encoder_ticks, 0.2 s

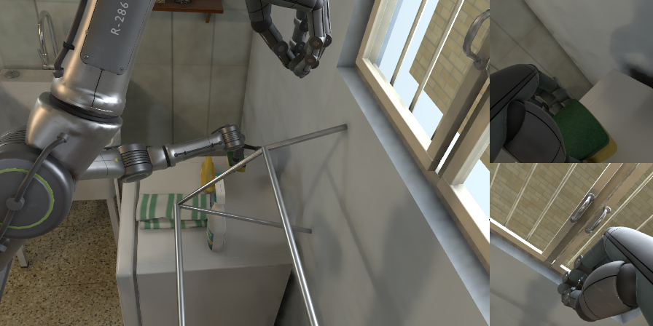R joints 139 13 20 10 -103 20, 669 4 920, 28 0 -96, 96 0 28, 0, tips 18 54 146, 27 61 150, 5 59 148, -15 61 145, -33 63 130. L joints 47 39 45 -6 -78 63, 770 704 97, 3 8 -100, -26 -96 -9, 77, tips 18 -8 148, 25 -104 149, 5 -103 149, -15 -99 145, -33 -100 130. Torso joints 807. Camera 502 -491 1190, 18 72 -67, 98 -15 11
3625,2198,2275,2162,874,2279,0,18,54,146,27,61,150,5,59,148,-15,61,145,-33,63,130,2580,2488,2562,1983,1166,2770,77,18,-8,148,25,-104,149,5,-103,149,-15,-99,145,-33,-100,130,807

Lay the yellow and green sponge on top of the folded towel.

3625,2198,2275,2162,874,2279,1,21,77,135,23,45,142,5,53,145,-15,61,145,-33,63,130,2580,2488,2562,1983,1165,2770,63,18,-14,148,25,-101,149,5,-101,149,-15,-97,145,-33,-101,130,807
